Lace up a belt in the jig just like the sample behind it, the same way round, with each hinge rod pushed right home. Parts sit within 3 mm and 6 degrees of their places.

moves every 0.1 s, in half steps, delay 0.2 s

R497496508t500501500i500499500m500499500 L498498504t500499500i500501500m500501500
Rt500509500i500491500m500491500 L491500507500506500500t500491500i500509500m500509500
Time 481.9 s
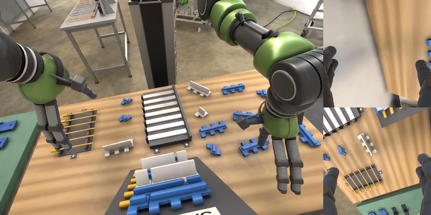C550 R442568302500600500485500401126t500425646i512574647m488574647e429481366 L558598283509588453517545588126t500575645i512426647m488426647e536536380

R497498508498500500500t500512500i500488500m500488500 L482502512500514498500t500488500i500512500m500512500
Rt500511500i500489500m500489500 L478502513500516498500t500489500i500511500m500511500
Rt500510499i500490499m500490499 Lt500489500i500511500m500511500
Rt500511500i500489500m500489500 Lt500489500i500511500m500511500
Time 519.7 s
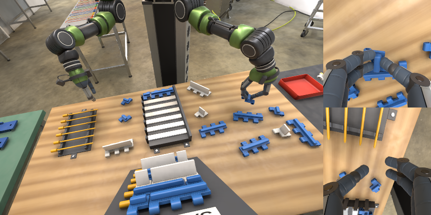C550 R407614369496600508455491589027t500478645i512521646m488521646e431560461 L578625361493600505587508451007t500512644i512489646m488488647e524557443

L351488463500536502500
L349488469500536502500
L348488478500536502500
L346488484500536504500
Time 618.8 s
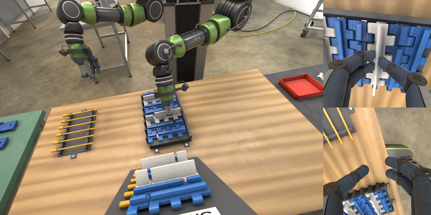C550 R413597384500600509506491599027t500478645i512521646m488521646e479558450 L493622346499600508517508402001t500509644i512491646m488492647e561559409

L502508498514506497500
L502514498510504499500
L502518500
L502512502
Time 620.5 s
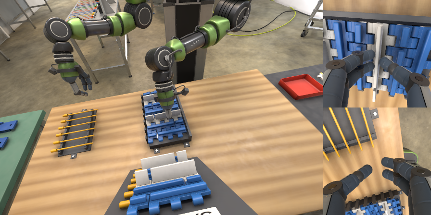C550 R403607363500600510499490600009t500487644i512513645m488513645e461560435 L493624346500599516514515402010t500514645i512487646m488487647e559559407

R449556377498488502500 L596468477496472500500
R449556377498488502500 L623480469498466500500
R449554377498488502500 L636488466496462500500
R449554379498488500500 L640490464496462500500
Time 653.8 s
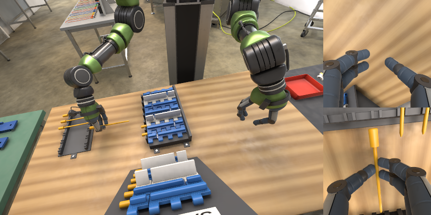C550 R426633340498600509483491598002t500490645i512509646m488509646e461560431 L566614326493600506576509436025t500522645i512480646m488479647e573560419

hold
hold
hold
hold
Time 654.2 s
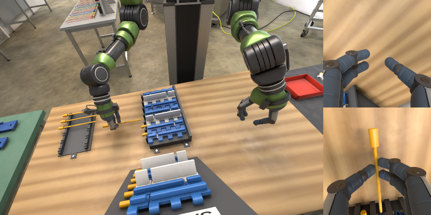C550 R435634342498600509483491598002t500490645i512509646m488509646e462560434 L566614326493600506576509436025t500522645i512480646m488479647e573560419

hold
hold
R500500502
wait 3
R504498502
R510498503498498500500
R518498504
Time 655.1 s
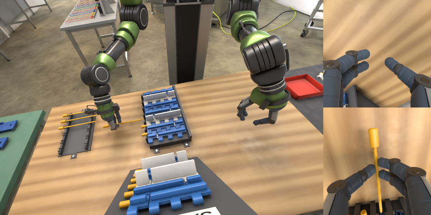C550 R435634342498600509483491598002t500490645i512509646m488509646e462560434 L566614326493600506576509436025t500522645i512480646m488479647e573560419

R524500504
R532500507
R541500510
R555498511
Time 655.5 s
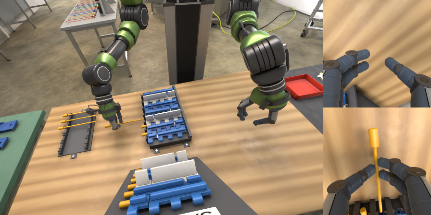C550 R438634342498600508482492598002t500490645i512509646m488509646e463560435 L566614326493600506576509436025t500522645i512480646m488479647e573560419

R569498512
R579498515
R581500517
R573498515
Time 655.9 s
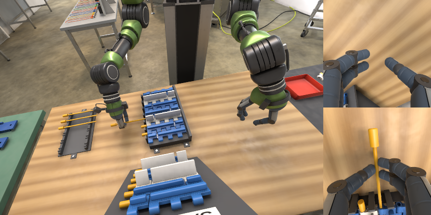C550 R447634343498600508482492598002t500490645i512509646m488509646e464560439 L566614326493600506576509436025t500522645i512480646m488479647e573560419

R559500513
R539498508
hold
hold
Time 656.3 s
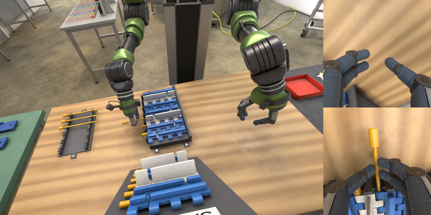C550 R457634345498600508482492598002t500490645i512509646m488509646e464560442 L566614326493600506576509436025t500522645i512480646m488479647e573560419

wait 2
Rt500503499i500498499m500498499
R498500502t500499500i500499500m500499500
Rt500498500i500502500m500502500
Rt500497500i500503500m500503500
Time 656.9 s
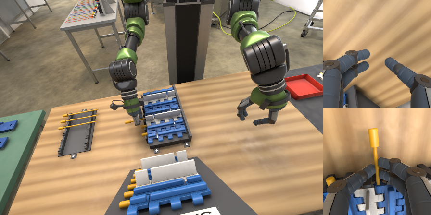C550 R459634346498600508482492598003t500489645i512509646m488509646e464560443 L566614326493600506576509436025t500522645i512480646m488479647e573560419

Rt500497500i500504500m500504500
Rt500492500i500508500m500508500
Ri500508501m500508501
hold
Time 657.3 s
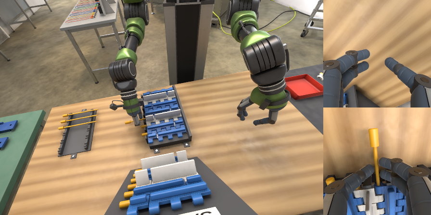C550 R459634346498600508482492598009t500486645i512512646m488512646e464560443 L566614326493600506576509436025t500522645i512480646m488479647e573560419

Rm500504501
Rt500499500i500502500
hold
R498498502
R490498499
R478498498500502500500
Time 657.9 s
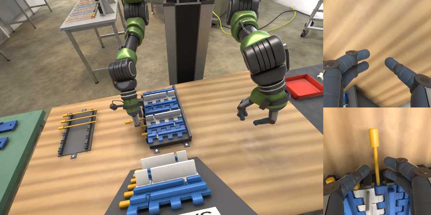C550 R459634346498600508482492598023t500479645i512520646m488520647e464560443 L566614326493600506576509436025t500522645i512480646m488479647e573560419

R458500494
R433500490
R411500486
R397500483
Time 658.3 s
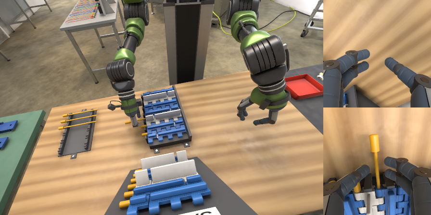C550 R456634345498600508483492598023t500479645i512520646m488520647e464560442 L566614326493600506576509436025t500522645i512480646m488479647e573560419

R405502479
R428502475
R458500472
R483498468
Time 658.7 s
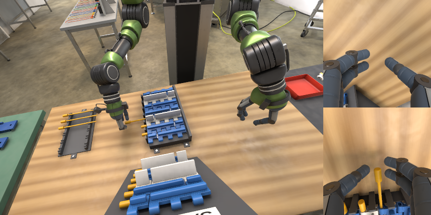C550 R440634342499600508483492598023t500479645i512520646m488520647e463560435 L566614326493600506576509436025t500522645i512480646m488479647e573560419

R502498476
R517498487
R534500499
R548498506
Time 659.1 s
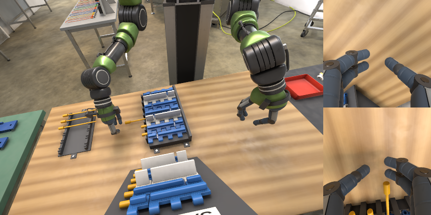C550 R437634338499600508483492598023t500479645i512520646m488520647e461560431 L566614326493600506576509436025t500522645i512480646m488479647e573560419

R559498511
R565498514
R565498514
R565498512
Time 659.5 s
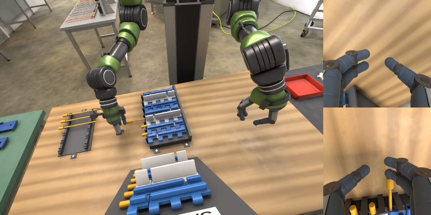C550 R444634338498600508483492598023t500479645i512520646m488520647e463560433 L566614326493600506576509436025t500522645i512480646m488479647e573560419

R557498511
R547498510
R534498507
R522498506
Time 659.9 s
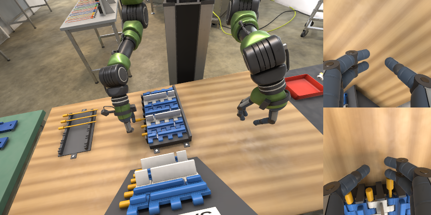C550 R454634339498600508483492598023t500479645i512520646m488520647e464560436 L566614326493600506576509436025t500522645i512480646m488479647e573560419

R514500505
hold
hold
hold
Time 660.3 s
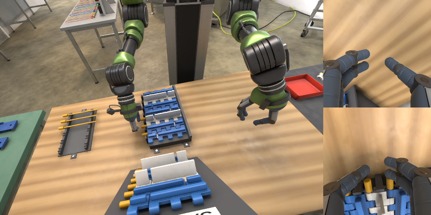C550 R458634340498600508483492598023t500479645i512520646m488520647e464560437 L566614326493600506576509436025t500522645i512480646m488479647e573560419

R492498501t500504500i500496500m500496500
R480496498t500505500i500495500m500495500
R462492501
R444490501t500503499i500498499m500497499
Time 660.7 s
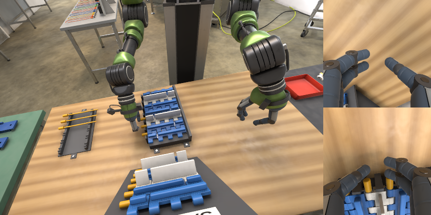C550 R457634340498600508483492598018t500482646i512517647m488517647e464560437 L566614326493600506576509436025t500522645i512480646m488479647e573560419

R417490505t500506498i500496499m500495499
R395492507t500501500i500499500m500499500
R377494509t500499501
R369494510
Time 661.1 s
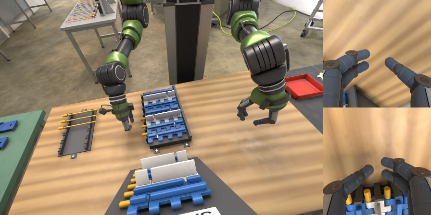C550 R448633340499600508483492598010t500487644i512514646m488513646e464560436 L566614326493600506576509436025t500522645i512480646m488479647e573560419

R365494510m500501500
R365496510m500501500
R363496510
R365496510
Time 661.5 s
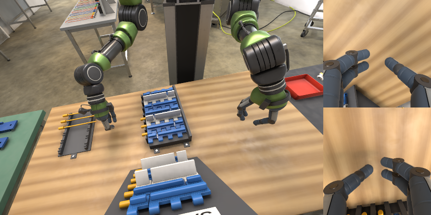C550 R425632342499600508483492598012t500485646i512514646m488514646e460560430 L566614326493600506576509436025t500522645i512480646m488479647e573560419

R365494510
R365494510
R365496510
R367498510
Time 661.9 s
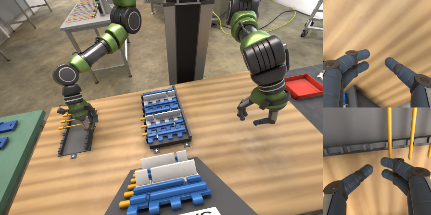C550 R403632343499600508483492598013t500485646i512514646m488514646e452558423 L566614326493600506576509436025t500522645i512480646m488479647e573560419

R381506509
R401514509
R435520506
R467522505
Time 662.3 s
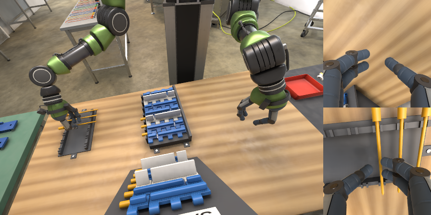C550 R383633344499600508483492598013t500485646i512514646m488514646e441554415 L566614326493600506576509436025t500522645i512480646m488479647e573560419

R490518503
R500514502
hold
hold
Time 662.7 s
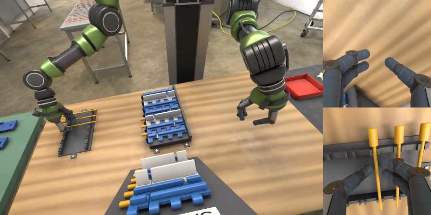C550 R379636344499600508483492598013t500485646i512514646m488514646e437553413 L566614326493600506576509436025t500522645i512480646m488479647e573560419

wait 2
Rt500503500i500497500m500497500
hold
Rt500503500m500497500
Rt500504499i500496499m500496499
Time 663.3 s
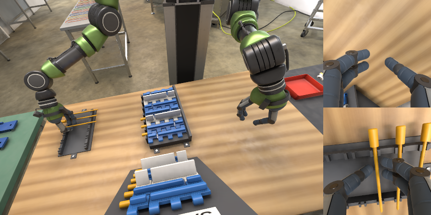C550 R379637344498600508483492598010t500486646i512513646m488513647e437553413 L566614326493600506576509436025t500522645i512480646m488479647e573560419

Rt500504499i500496499m500496499
Rt500504499m500496499
Rt500504499i500496499m500496498
Rm500495498
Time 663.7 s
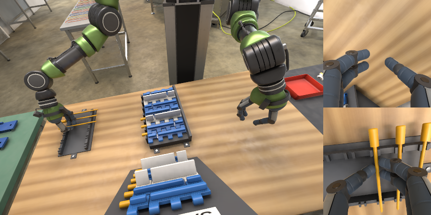C550 R379637344498600508483492598004t500489645i512510646m488510646e437553413 L566614326493600506576509436025t500522645i512480646m488479647e573560419

Rt500504499i500495498
Rt500505499
Rt500505498
Rt500506497
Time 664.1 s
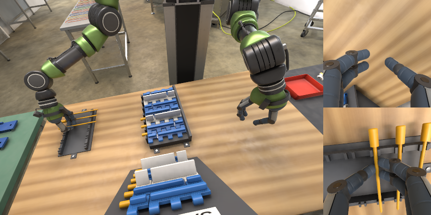C550 R379637344498600508483492598002t500489645i512509646m488509646e437553413 L566614326493600506576509436025t500522645i512480646m488479647e573560419

hold
hold
R502494502
R502490502
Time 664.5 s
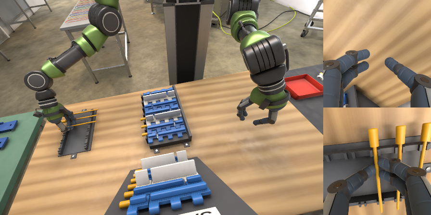C550 R379637344498600508483492598002t500490645i512509646m488509646e437553413 L566614326493600506576509436025t500522645i512480646m488479647e573560419

R502484502
R504478502
R518476504
R536476505
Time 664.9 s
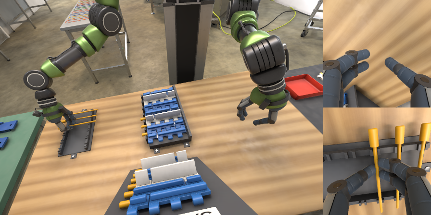C550 R379636344498600508483492598002t500490645i512509646m488509646e437553413 L566614326493600506576509436025t500522645i512480646m488479647e573560419

R569484510
R599490515
R625498519
R641500521
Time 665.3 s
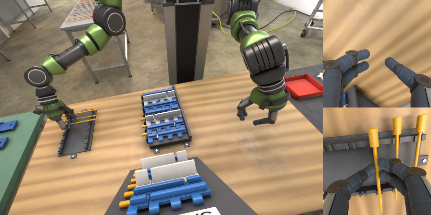C550 R385632345498600508483492598002t500490645i512509646m488509646e444556418 L566614326493600506576509436025t500522645i512480646m488479647e573560419

R649502519
R651502522
R647502521
R639502521
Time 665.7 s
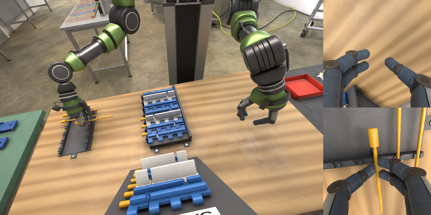C550 R407632348498600508483491598002t500490645i512509646m488509646e458559430 L566614326493600506576509436025t500522645i512480646m488479647e573560419

R617504517500500498500
R593506514
R557506509
hold
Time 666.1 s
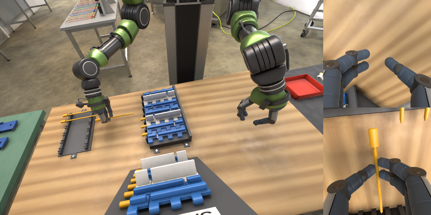C550 R428633351498600509483491598002t500490645i512509646m488509646e465560440 L566614326493600506576509436025t500522645i512480646m488479647e573560419

hold
hold
hold
R508498503
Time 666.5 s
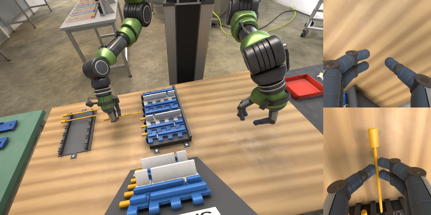C550 R433634351499600509483491598002t500490645i512509646m488509646e465560441 L566614326493600506576509436025t500522645i512480646m488479647e573560419

R514498503500500502500
R522498506
R526498506
R534498507
R541500508
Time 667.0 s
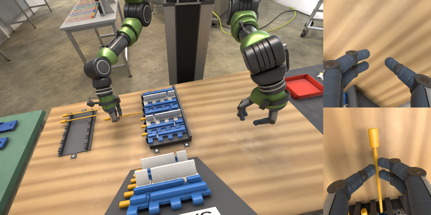C550 R435634352498600509483491598002t500490645i512509646m488509646e466560443 L566614326493600506576509436025t500522645i512480646m488479647e573560419

R555500511
R567500514
R577498517
R581498515
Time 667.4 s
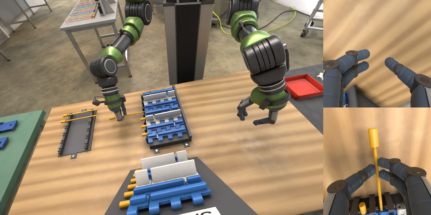C550 R442634353498600509483491598002t500490645i512509646m488509646e467560447 L566614326493600506576509436025t500522645i512480646m488479647e573560419

R573498515
R561500512
R539500508
hold
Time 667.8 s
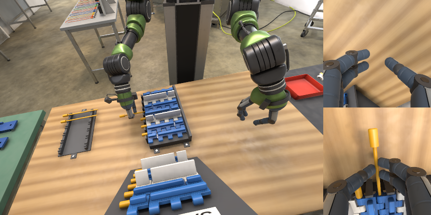C550 R454634355497600509483491598002t500490645i512509646m488509646e466559451 L566614326493600506576509436025t500522645i512480646m488479647e573560419

hold
hold
hold
R500498502t500503499i500498499m500498499
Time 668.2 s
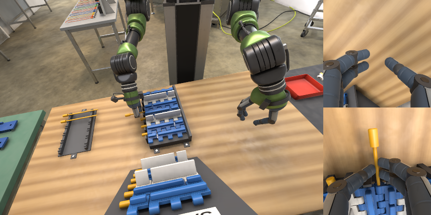C550 R458634355498600509483491598002t500490645i512509646m488509646e465559452 L566614326493600506576509436025t500522645i512480646m488479647e573560419

Rt500499500i500499500m500499500
R498498502t500498500i500501500m500501500
Rt500497500i500503500m500503500
Rt500497500i500504500m500504500
Rt500492500i500509500m500509500
hold
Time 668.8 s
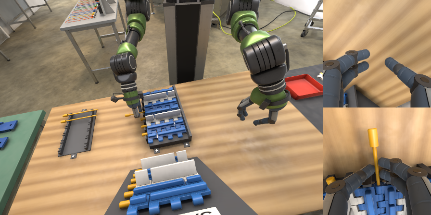C550 R458634356498600509483491598007t500487645i512511646m488511646e465559452 L566614326493600506576509436025t500522645i512480646m488479647e573560419

Rt500494500i500506501m500506501
hold
hold
Ri500501500m500501500
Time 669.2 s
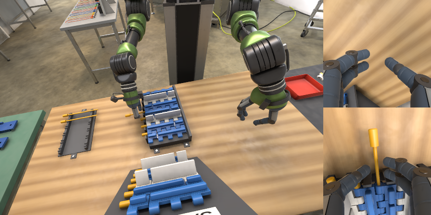C550 R458634356498600509483491598023t500479645i512519647m488519647e465559452 L566614326493600506576509436025t500522645i512480646m488479647e573560419

R498500502
R490500499
R480500498
R458498494500500498500
R433498490
R411500486
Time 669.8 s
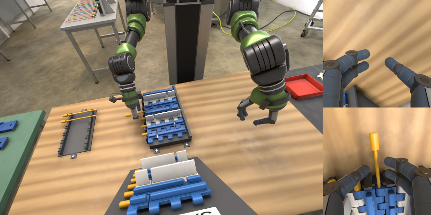C550 R456634355498600509483491598024t500479645i512520646m488520647e466559452 L566614326493600506576509436025t500522645i512480646m488479647e573560419

R397502483
R407502482
R428502475
R458500472
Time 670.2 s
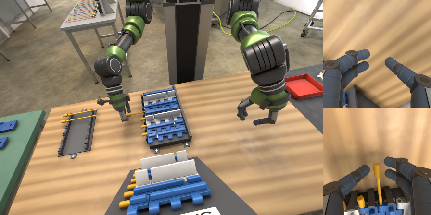C550 R440634352499600509483491598024t500479645i512520646m488520647e466560444 L566614326493600506576509436025t500522645i512480646m488479647e573560419

R481500468
R502498474
R517498487
R534498499
